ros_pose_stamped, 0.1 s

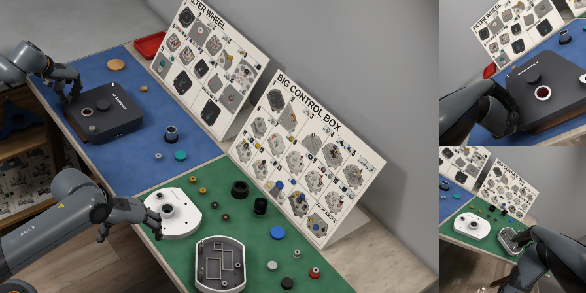R 464 -317 1073, 0 0 -100, 100 0 0, 96, tips 17 -13 122, 29 106 123, 6 107 125, -18 107 121. L 442 327 930, 0 0 -100, -91 -41 0, 13, tips 17 -31 124, 25 -61 124, 6 -60 125, -13 -40 64. Base. Camera 291 -1117 2180, 30 64 -71, 93 -35 8
right_pose: {position: {x: 0.4640, y: -0.3174, z: 1.0733}, orientation: {x: 0.707, y: 0.707, z: 0.000, w: 0.000}}
right_gripper: {position: 0.0960}
right_thumb: {thumb_x: 0.0168, thumb_y: -0.0126, thumb_z: 0.1220}
right_index: {index_x: 0.0291, index_y: 0.1060, index_z: 0.1235}
right_middle: {middle_x: 0.0056, middle_y: 0.1069, middle_z: 0.1246}
right_ring: {ring_x: -0.0180, ring_y: 0.1068, ring_z: 0.1211}
left_pose: {position: {x: 0.4420, y: 0.3275, z: 0.9299}, orientation: {x: 0.840, y: -0.543, z: -0.001, w: 0.001}}
left_gripper: {position: 0.0128}
left_thumb: {thumb_x: 0.0166, thumb_y: -0.0312, thumb_z: 0.1236}
left_index: {index_x: 0.0248, index_y: -0.0607, index_z: 0.1238}
left_middle: {middle_x: 0.0056, middle_y: -0.0604, middle_z: 0.1246}
left_ring: {ring_x: -0.0132, ring_y: -0.0403, ring_z: 0.0645}
base: {forward: 0.0000, left: 0.0000, turn_left: 0.000}

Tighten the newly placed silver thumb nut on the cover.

right_pose: {position: {x: 0.4649, y: -0.3171, z: 1.0731}, orientation: {x: 0.707, y: 0.707, z: 0.000, w: 0.000}}
left_pose: {position: {x: 0.4429, y: 0.3280, z: 0.9296}, orientation: {x: 0.836, y: -0.548, z: -0.001, w: 0.001}}
left_gripper: {position: 0.0004}
left_thumb: {thumb_x: 0.0176, thumb_y: -0.0426, thumb_z: 0.1208}
left_index: {index_x: 0.0248, index_y: -0.0585, index_z: 0.1233}
left_middle: {middle_x: 0.0056, middle_y: -0.0560, middle_z: 0.1228}
left_ring: {ring_x: -0.0132, ring_y: -0.0403, ring_z: 0.0616}
